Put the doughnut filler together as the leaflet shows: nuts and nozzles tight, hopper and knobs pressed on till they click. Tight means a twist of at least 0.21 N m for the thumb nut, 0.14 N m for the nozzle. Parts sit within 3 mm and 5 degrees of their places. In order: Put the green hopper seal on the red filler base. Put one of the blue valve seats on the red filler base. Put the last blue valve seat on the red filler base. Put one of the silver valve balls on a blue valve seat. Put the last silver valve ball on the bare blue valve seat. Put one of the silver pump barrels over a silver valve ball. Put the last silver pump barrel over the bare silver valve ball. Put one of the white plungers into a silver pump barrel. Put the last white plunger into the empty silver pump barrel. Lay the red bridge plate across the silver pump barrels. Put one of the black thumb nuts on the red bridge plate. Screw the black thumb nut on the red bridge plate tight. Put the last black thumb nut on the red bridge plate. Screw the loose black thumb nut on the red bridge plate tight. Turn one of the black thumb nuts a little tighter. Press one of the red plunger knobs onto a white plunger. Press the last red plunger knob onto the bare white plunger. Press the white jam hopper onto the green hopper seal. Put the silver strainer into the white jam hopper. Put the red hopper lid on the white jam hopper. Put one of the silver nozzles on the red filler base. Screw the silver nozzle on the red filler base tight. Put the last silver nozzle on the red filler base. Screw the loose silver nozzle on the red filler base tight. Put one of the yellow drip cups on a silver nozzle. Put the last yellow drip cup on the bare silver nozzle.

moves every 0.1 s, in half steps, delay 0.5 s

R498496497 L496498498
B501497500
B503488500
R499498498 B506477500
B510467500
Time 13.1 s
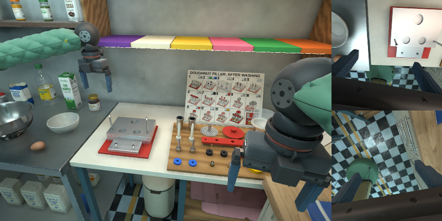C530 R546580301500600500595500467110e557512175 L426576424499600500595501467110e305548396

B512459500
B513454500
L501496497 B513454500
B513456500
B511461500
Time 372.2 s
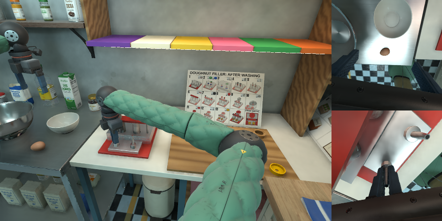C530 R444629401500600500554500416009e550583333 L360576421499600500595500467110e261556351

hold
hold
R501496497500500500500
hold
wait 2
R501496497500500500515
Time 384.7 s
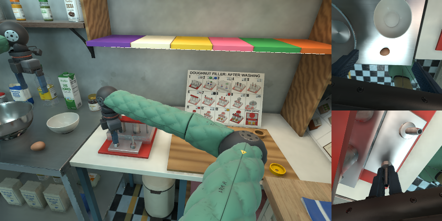C530 R444629401500600500552500414009e551583333 L360576421499600500595500467110e261556351

R501496497
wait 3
R501496497500500500514
R501496497500500500508
hold
hold
R501498497500484500500
R503498498500442500500
R504496499500404500500
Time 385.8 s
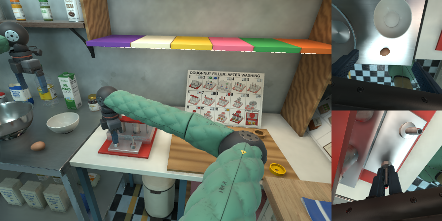C530 R444629401500600500552500414009e550583333 L360576421499600500595500467110e261556351

R504496499500384500500e496486505
R502496499500384500500
R501496497501380502500
R501498497501382502500e493494504
R502498496500382500500
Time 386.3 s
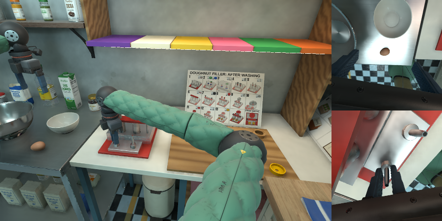C530 R444629401500600500572500431017e551582333 L360576421499600500595500467110e261556351

R501496497500400500483
R501498497500442500500
hold
hold
R502496499500518500500
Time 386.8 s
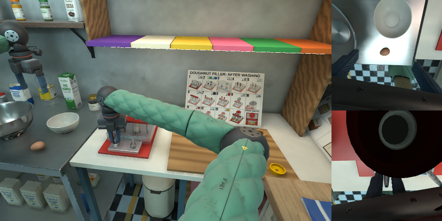C530 R444629401499600500596501527017e551578333 L360576421499600500595500467110e261556351

R502496499500560500500e493504504
R502496499500598500500
R502496499502616499500
R502496499502622499500e491518504
R502496499500620500500
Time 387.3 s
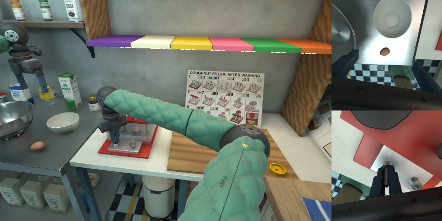C530 R444629401500600499581500558009e551578333 L360576421499600500595500467110e261556351

R502496499500622500500e491516504
R502496499502620499500
R503496498502602499500
R501496497500558500500
R501496497500520500500
